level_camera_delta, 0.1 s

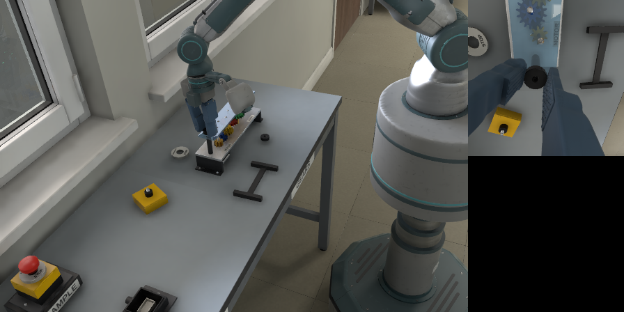R -119 727 1054, 6 100 -5, 75 -8 -66, 25. Base. Camera 858, -5 61 79, 100 8 0

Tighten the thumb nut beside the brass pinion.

R495500496499559500475
